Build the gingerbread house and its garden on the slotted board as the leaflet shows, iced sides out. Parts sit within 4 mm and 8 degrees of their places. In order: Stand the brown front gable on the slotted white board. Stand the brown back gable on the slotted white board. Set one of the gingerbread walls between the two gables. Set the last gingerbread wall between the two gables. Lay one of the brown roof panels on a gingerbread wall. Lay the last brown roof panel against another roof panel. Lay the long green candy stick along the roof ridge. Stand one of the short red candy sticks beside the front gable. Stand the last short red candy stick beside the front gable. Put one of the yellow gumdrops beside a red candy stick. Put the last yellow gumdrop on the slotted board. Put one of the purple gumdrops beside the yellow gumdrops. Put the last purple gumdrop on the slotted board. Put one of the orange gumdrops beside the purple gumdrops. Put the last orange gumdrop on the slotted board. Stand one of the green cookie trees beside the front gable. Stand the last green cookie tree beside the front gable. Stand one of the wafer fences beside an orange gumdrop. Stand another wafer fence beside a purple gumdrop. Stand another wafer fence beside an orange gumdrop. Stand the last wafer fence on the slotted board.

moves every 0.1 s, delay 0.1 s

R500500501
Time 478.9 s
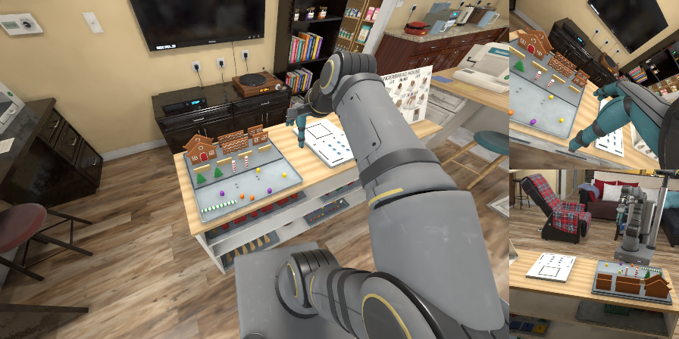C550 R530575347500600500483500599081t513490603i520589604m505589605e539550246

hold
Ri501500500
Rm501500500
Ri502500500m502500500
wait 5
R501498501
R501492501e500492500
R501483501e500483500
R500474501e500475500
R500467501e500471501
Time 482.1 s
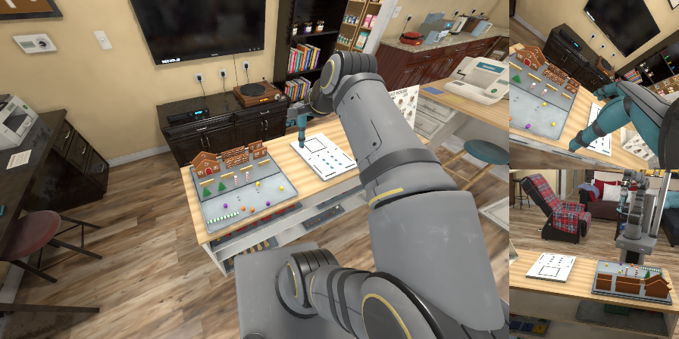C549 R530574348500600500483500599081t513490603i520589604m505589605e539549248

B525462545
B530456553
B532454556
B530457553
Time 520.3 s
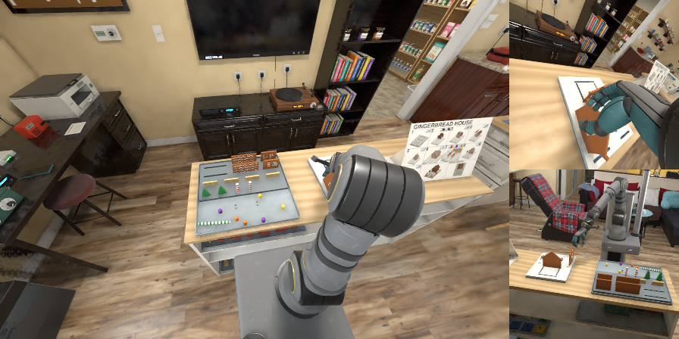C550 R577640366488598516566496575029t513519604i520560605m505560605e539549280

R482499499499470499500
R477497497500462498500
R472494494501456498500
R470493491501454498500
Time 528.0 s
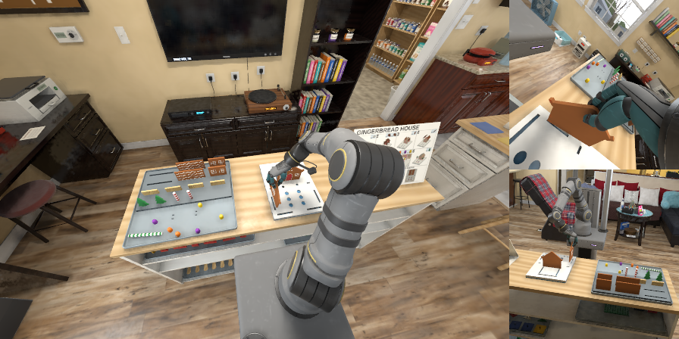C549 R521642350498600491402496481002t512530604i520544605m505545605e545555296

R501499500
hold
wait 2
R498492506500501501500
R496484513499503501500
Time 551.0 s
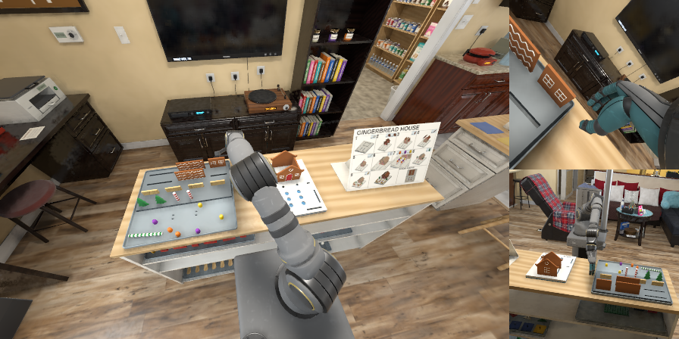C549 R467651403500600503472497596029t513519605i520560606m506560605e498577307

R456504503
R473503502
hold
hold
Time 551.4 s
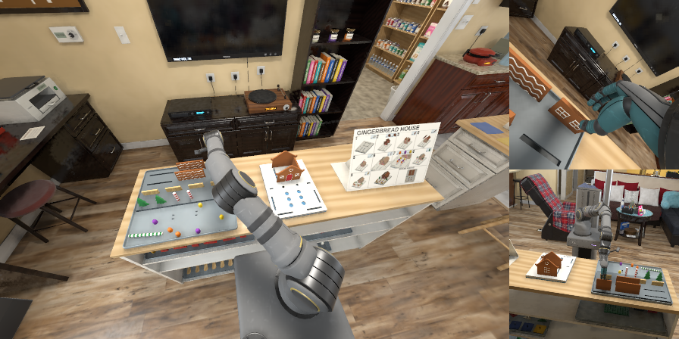C549 R451653404500600503482497598029t513519605i520560606m506560605e489589307

R500500500
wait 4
R502499500
hold
R502499500
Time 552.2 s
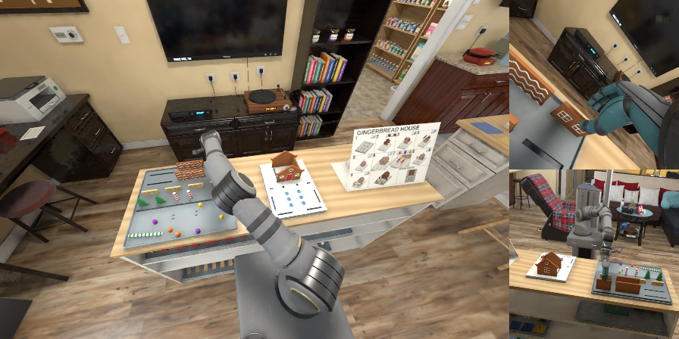C549 R450653404500600504482496598029t513519605i520560606m506560605e488590307

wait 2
R502509500
R502518499501501501500t500504500i500495500m500497500
R502524500t500506500i500493500m500495500
R501522500t500506500i500493500m500495500
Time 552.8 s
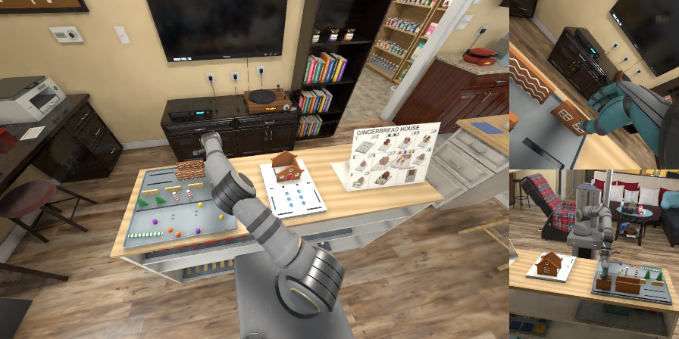C549 R451655404499600504482496598028t513519605i520559606m506560605e488590307

R501515500t500505500i500493499m500495500
Rt500505500i500493499m500495500
R501503500t500505500i500494500m500495500
Rt500505500i500495500m500495500
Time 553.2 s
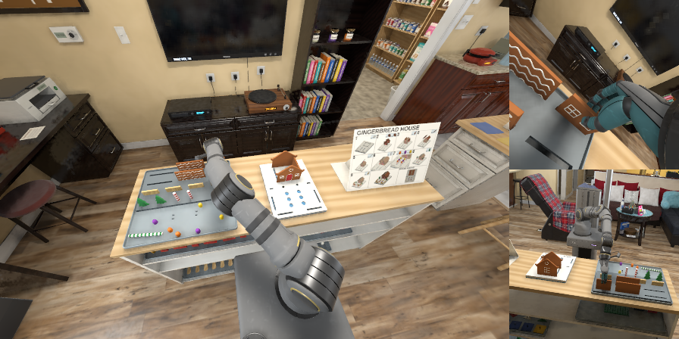C549 R451661404499600504483496598013t513526605i520550605m506553605e487593307

Rt500505500i500495500m500495500
Rt500501500i500498500m500495500
R501497500m500495500
R501494501t500503499i499497499m500498500
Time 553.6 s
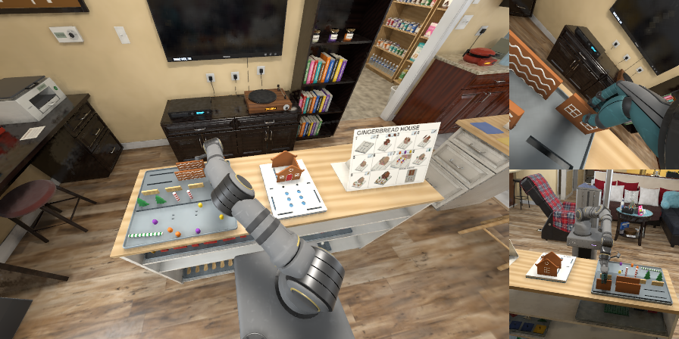C549 R451661404499600504483495598005t513529605i521546606m506547606e487593307

R501490501t500510497i498495498m499498498
R501486501t501515495i498493497m499496497
R502482500t502517494i498492497m499494496
R502480500
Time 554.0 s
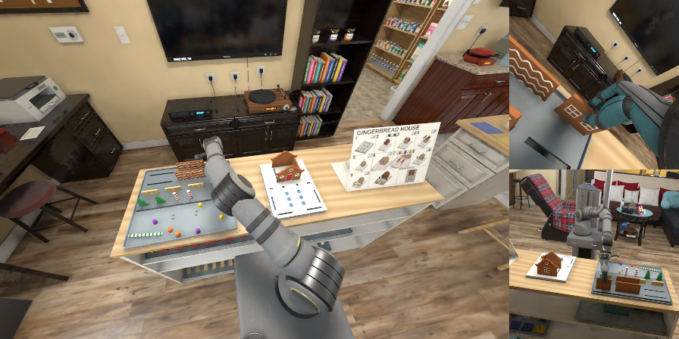C549 R451659404499600504483495598003t512530605i520545606m505546605e488592307

R502484500m500494497
hold
hold
hold
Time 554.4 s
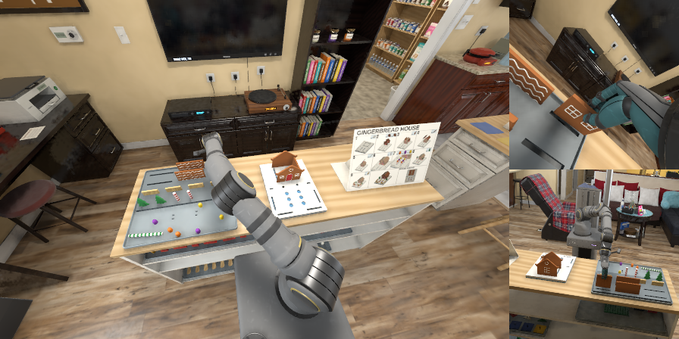C549 R451654404499600505483495598002t513531605i520545606m506546605e488589307

hold
R507495505500502500500
R515490511500505500500
R526484516500514500500
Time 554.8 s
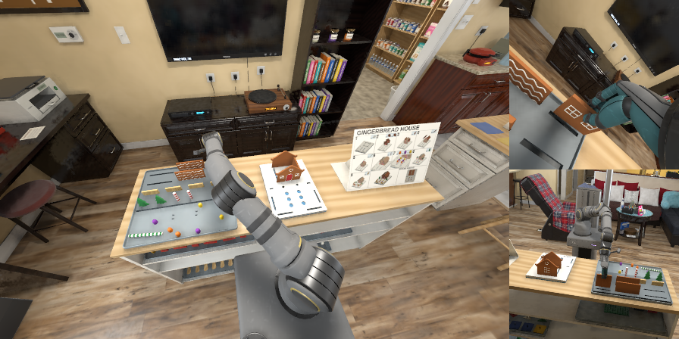C549 R452653405499600504484495599002t513531605i520545606m506546605e488589307

R535481518500523500500
R542480514500532501500
R546480508500537501500
R548482501500541501500
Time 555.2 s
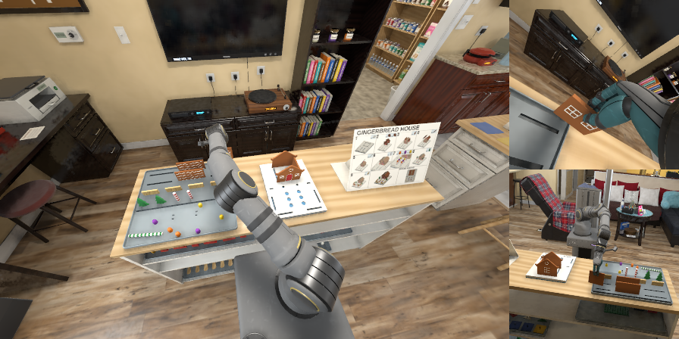C549 R462648410499600504509496600002t513531605i520545606m506546605e489591308

R550484496500542500500
R552485490500543500500
R554486485501542500500e494502495
R555487482501542500500
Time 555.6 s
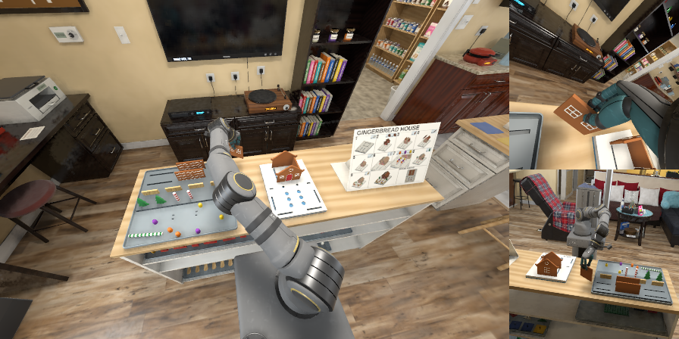C549 R478643409500600504551496586002t513531605i520545606m506546605e488591308

R556487480500541500500
R556488479500540500500
R558488478500539500500
R561488476500538500500
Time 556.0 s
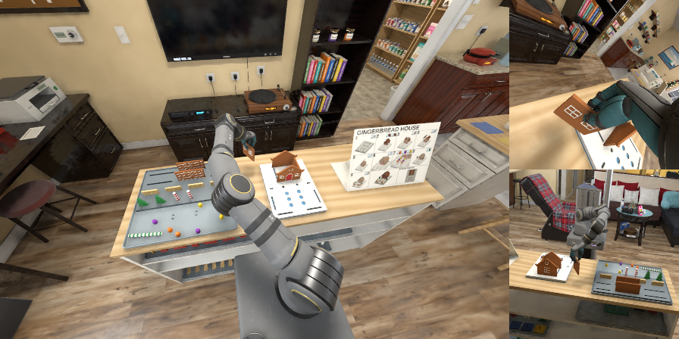C549 R495639403501600505583496555002t513531605i520545606m506546605e487591307

R563488474500535500500
R564490474500529500500
R561491476500522500500
R552494480499514499500e501492496
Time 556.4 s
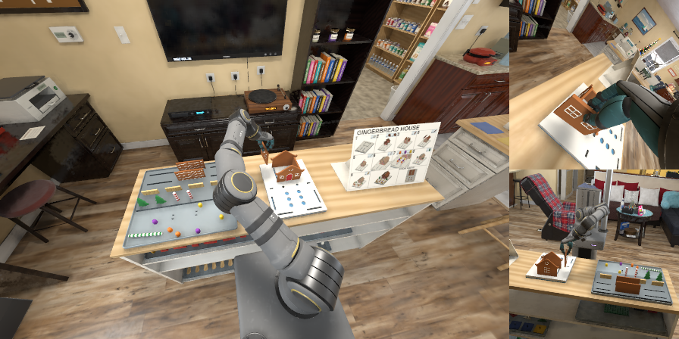C549 R515635395503600505598496522002t513531605i520545606m506546605e489588306

R541495484
R526497490
R514498495500501500500
hold
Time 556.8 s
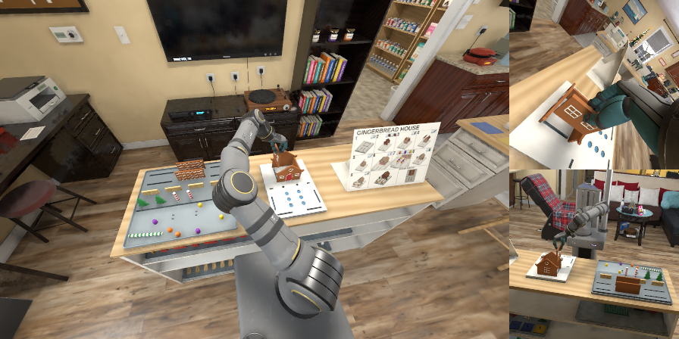C549 R527634391504600504599496513002t513531605i520545606m506546605e489585305

hold
hold
hold
R501511499
R501523498500501499500
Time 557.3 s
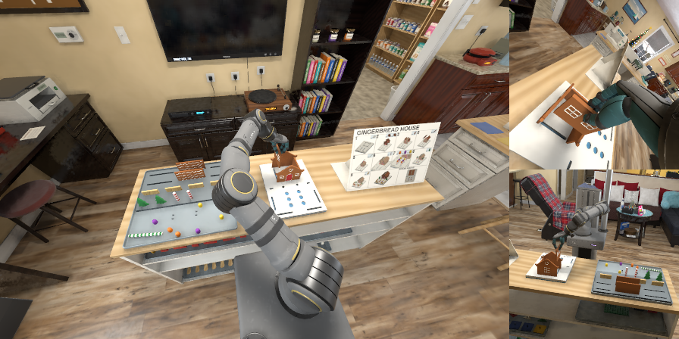C549 R528634391504600504599496513002t513531605i520545606m506546605e489585305

R499536498502501496500
R496543498503501492500
R492542498506501487500
R490538497508501483500
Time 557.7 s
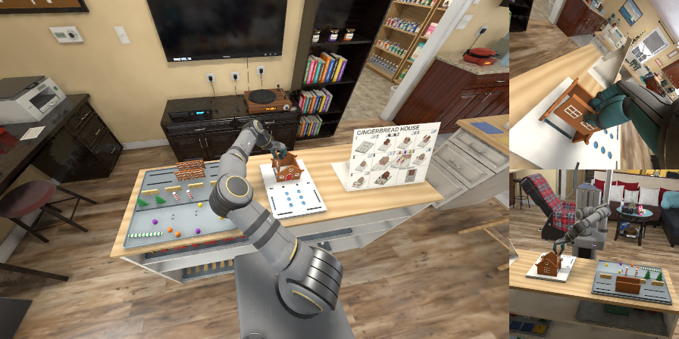C549 R527645390509599506599491512002t513531605i520545606m506546605e486590305

R490532497508500482500
R491525497507500484500
R495519498
R497514499502500494500
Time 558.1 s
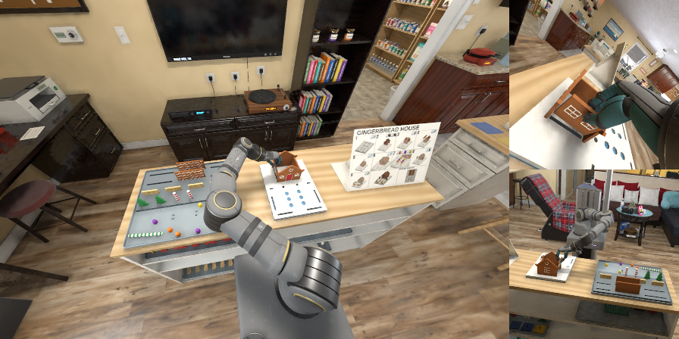C549 R525655389527595513596472510002t513531605i520545606m506546605e480602301

R498510500501500498500
R497506500
R497503500
R498501500500500501500
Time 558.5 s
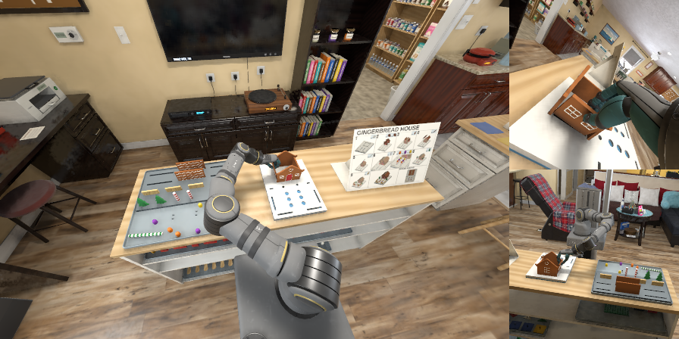C549 R523658389530594515595469509002t513531605i520545606m506546605e479606300

R504500501498500508500
R511499501496499516500
R516498500495499520500
R517498498496499520500e513470508
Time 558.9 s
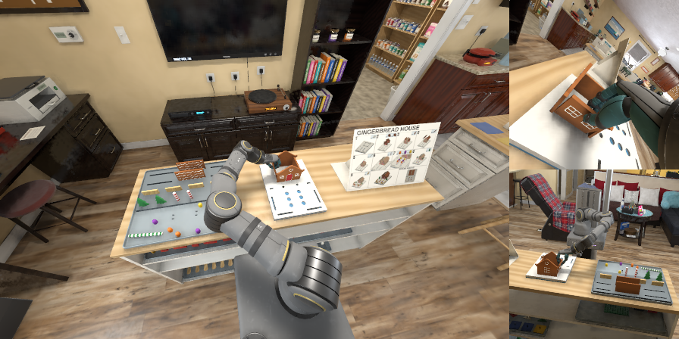C549 R525658389521597512597478510002t512531605i520545606m506546605e480603301

R513499498496499514500
R508499500496499509500
R504500502495500505500
R503501504495500503500
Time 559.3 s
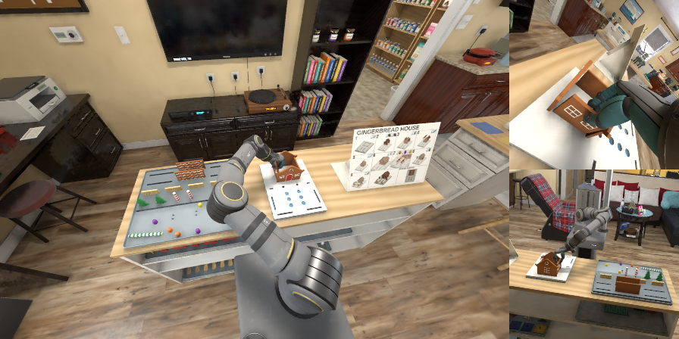C549 R528658389505600508599494512002t512531605i520545606m506546605e483596304

R502503504
R501504504
R500504503499500500500
hold
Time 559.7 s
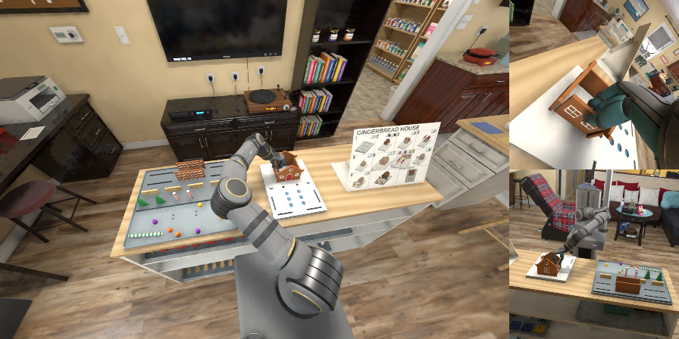C549 R528659390504600504599496512002t512531605i520545606m506546605e486596307

hold
R501500500
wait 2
R501500500500500501500
R502502501
R502503501500501502500
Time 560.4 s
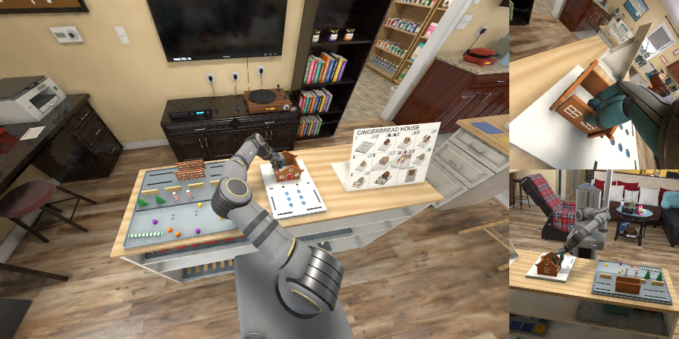C549 R528660390504600504599496512002t512531605i520545606m506546605e486596307

R502503500t502511496i499494498m499495498
Rt501504499i500498499m500498499
R501500500t500499500i500501500m500501500
R501499500t500499500
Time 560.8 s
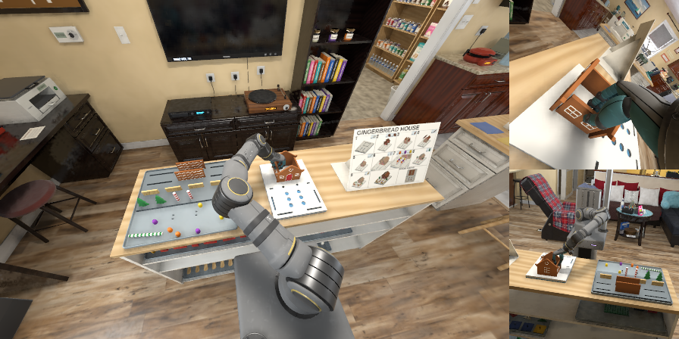C549 R528660390502600504599497511004t513530605i521545606m506546605e486596308

R501497500t500499500i500502500m500502500
R501489500t500498500i500503500m500503500
R501480500t500495500i499507500m500506500
R501475500t500493500i499509500m500508500
R501475500t500496500
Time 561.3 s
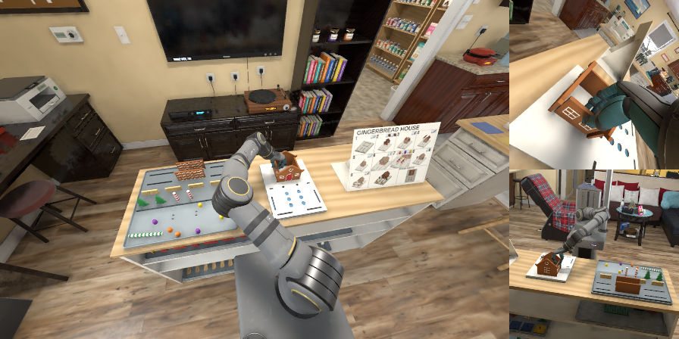C549 R528658390502600504599498511011t512527605i521549606m506550605e487595307

R501482500
hold
hold
hold
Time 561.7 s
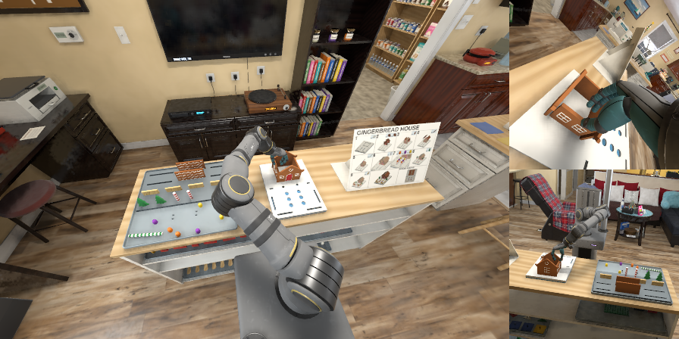C549 R528652390502600504599497511021t512523605i520556606m506556605e487592307

hold
hold
hold
R490498500500499500500t500499500i500501500m500501500
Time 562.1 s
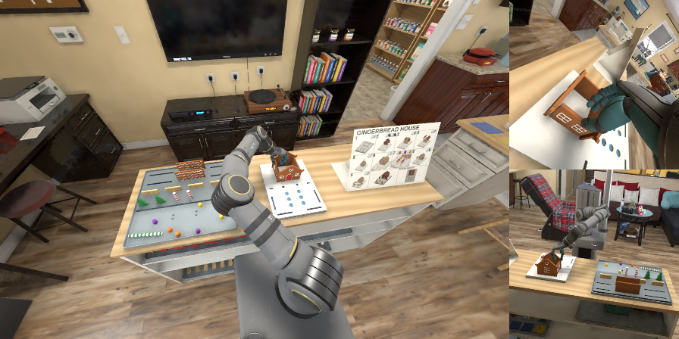C549 R528651390502600504599497511021t512522605i520556606m506556605e487592307

R478496499500496500500t500496500i500504500m500504500
R463496499500489500500
R451496498499482500500
R444498498499474500500
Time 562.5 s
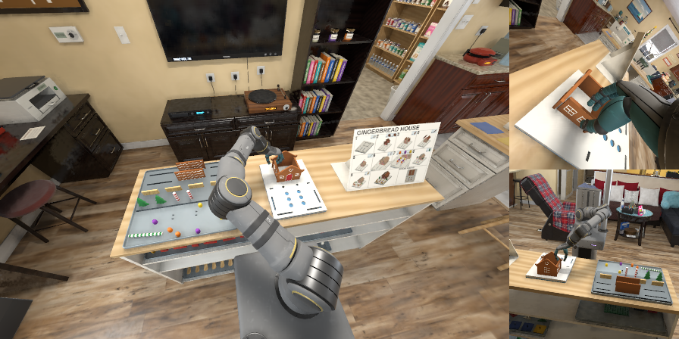C549 R521650390502600504598497518028t512519605i520560606m506560605e486591304

R440499499499468500500
R440500499500463500500
R441499499500461500500
R446500498500462500500e494487476
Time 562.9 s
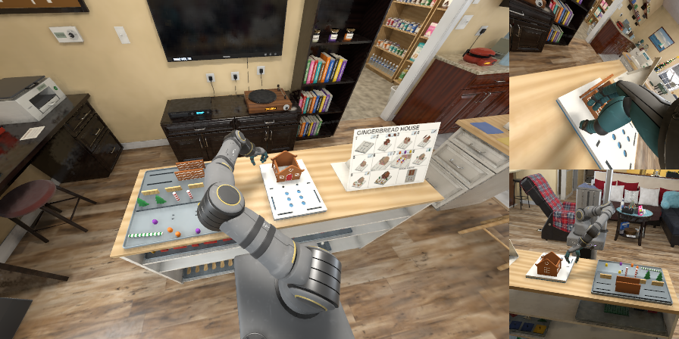C549 R502650389501600504586497550029t512519605i520560606m506560605e482588297

R452500499500465499500
R462501499500472500500
R472501500500479500500
R484500500500487500500
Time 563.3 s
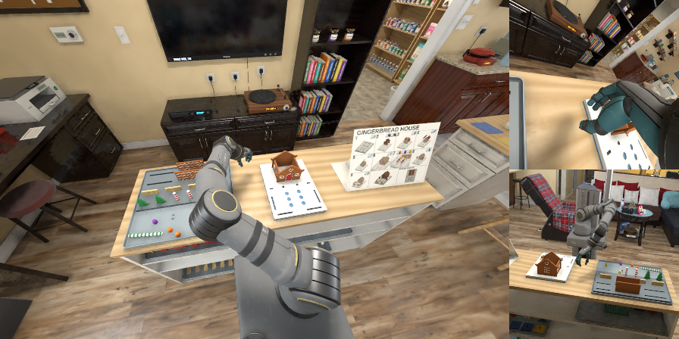C549 R487650389501600504563497578029t512519605i520560606m506560605e480584290

hold
hold
hold
hold
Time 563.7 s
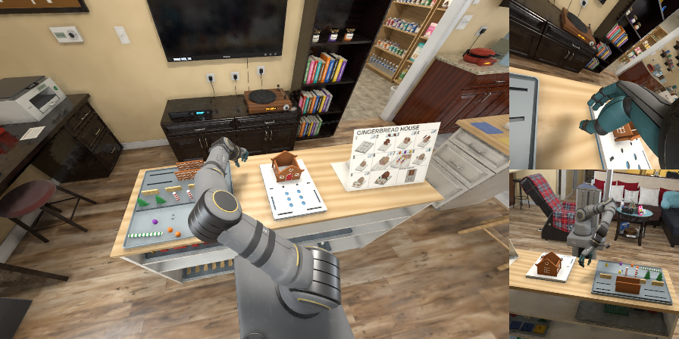C549 R484651389501600504556497583029t512519605i520560606m506560605e481583289

B500501500
B500509500
B499524500
B498538500
B498542501
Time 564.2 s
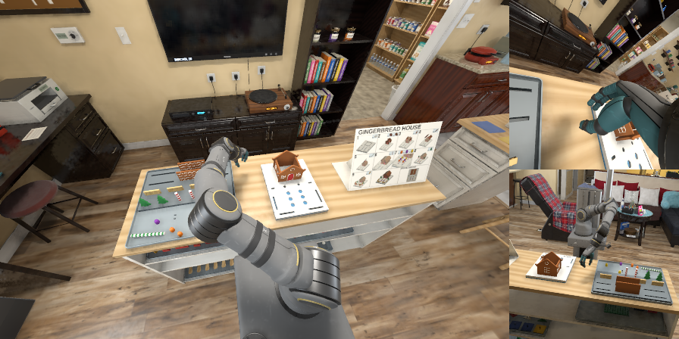C550 R482646386500600504556497583029t512519605i520560606m506560605e475579285

B498537501
B498523500
hold
hold
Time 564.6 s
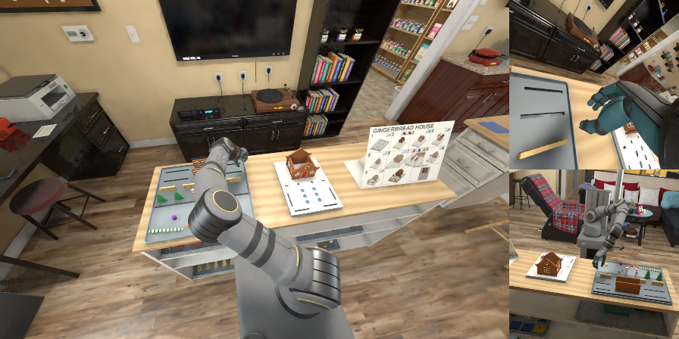C550 R485650390501600504556496582029t512519605i520560606m506560605e482582290

hold
hold
hold
hold
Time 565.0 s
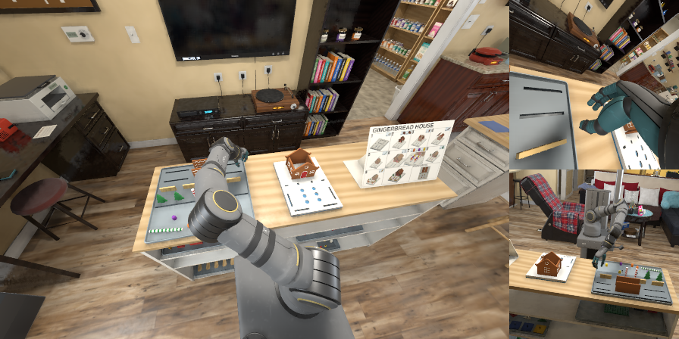C550 R485650390500600504556497582029t512519605i520560606m506560605e482582290

hold
R495500502500495500500
R488500503500489500500
R476500503500481500500
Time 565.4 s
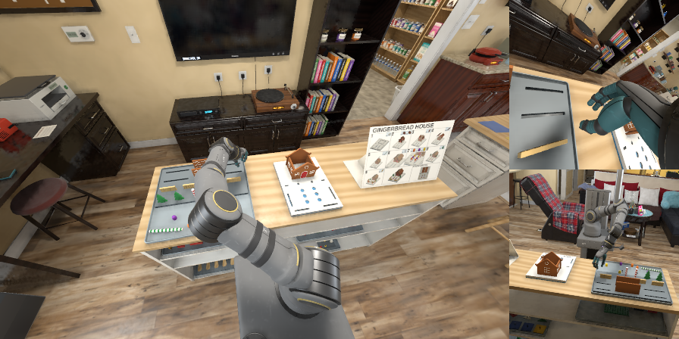C550 R484650390500600504554497584029t512519605i520560606m506560605e482582290

R465500501501474500500
R456501500501468500500
R449501499501464499500
R443502499500463499500
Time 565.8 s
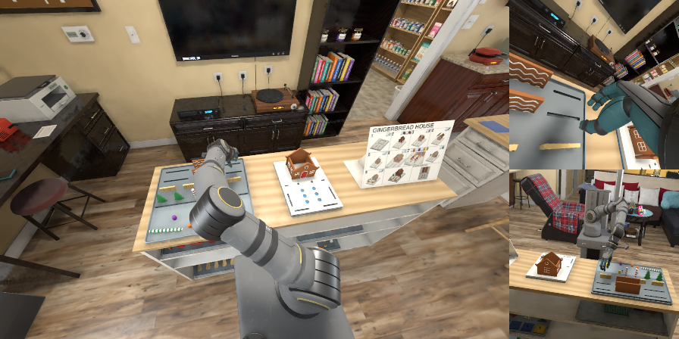C550 R473650390500600504529496596029t512519605i520560606m506560605e484579290

R439502498500464500500
R438502498500470500500
R441502498501476501500
R449502498
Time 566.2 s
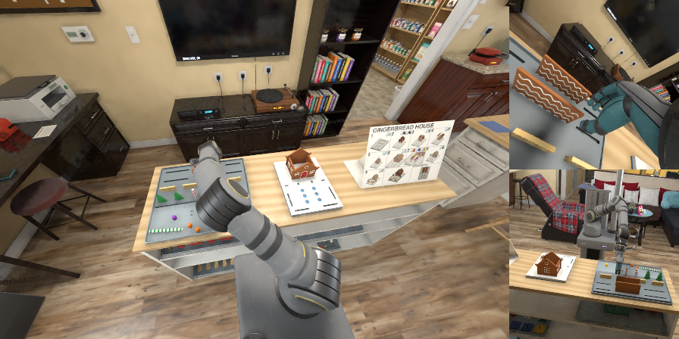C550 R454651390500600504492496600029t512519605i520560606m506560605e486577293

R461502499500492501500
R476501499
hold
R496500500
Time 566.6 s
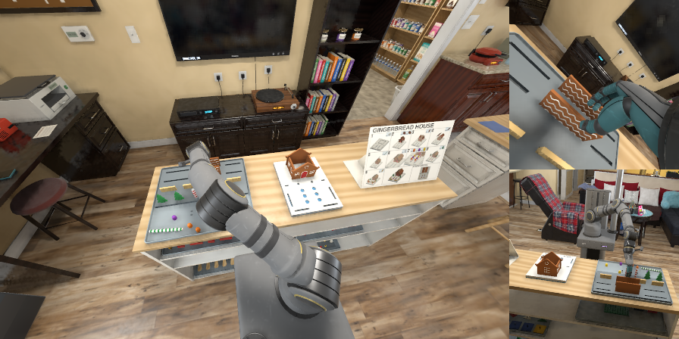C550 R442652389499600504482496598029t512519605i520560606m506560605e485582296

hold
hold
hold
R501506500
R500513500t500506500i500495500m499497500
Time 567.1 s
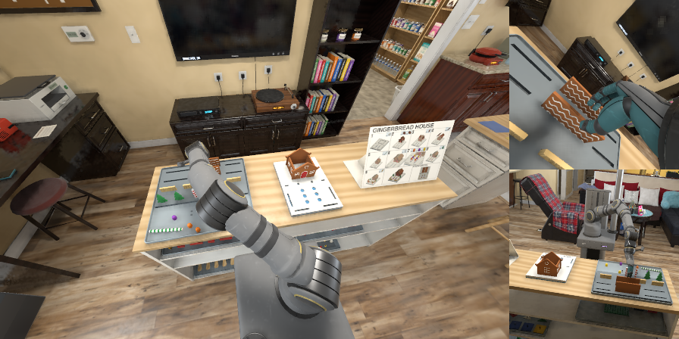C550 R441652389499600504482496598029t512519605i520560606m506560605e485582296

R500518500t500508500i500493500m499495500
R501519500501501500500i500493500m500495500
R501514500t500506500i500493500m500495500
Rt500506500i500493500m500495500
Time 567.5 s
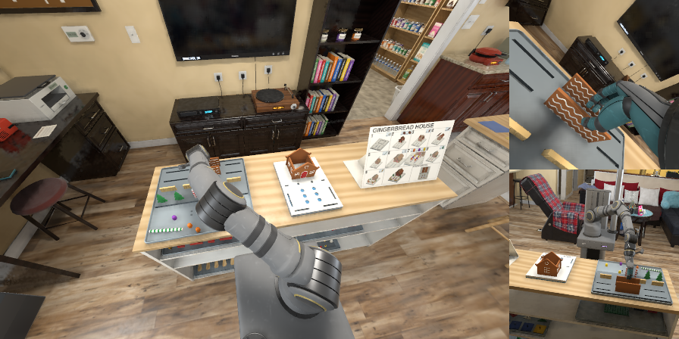C550 R441657389499600504482496598017t512525605i520554606m505556605e484585297

R501503501500500500500t500506499i500493499m500495500
Rt500506499i500492499m500495500
Rt500505500m500495500
R501499500t501500500i499499500m500495500
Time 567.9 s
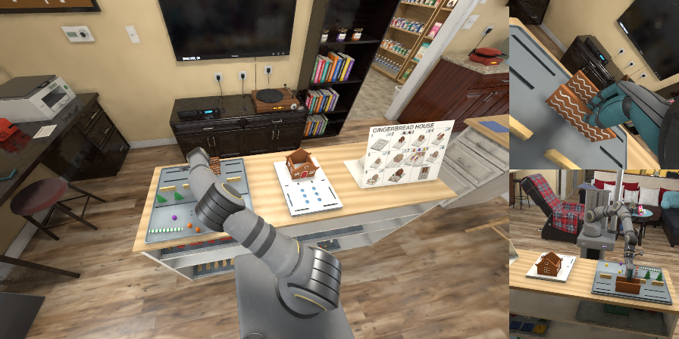C550 R441659389499600505483495598005t512531605i521547606m505550605e483586297

R501497500t500500499i499500499m500495500
R501495500m500494500
R501490500t500509498i499495499m500499499
R501485500t501516496i499492498m500498497
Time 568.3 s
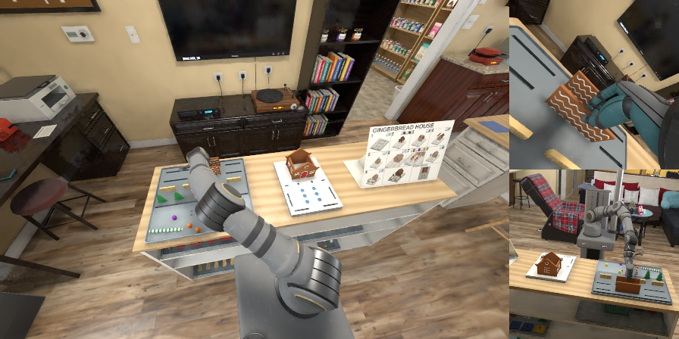C550 R441658389499600504483495598004t512529605i520546605m505545606e483585297

R501481500t502519494i498491497m499496496
R502480500m499494496
R502485500t502515494
R502491500
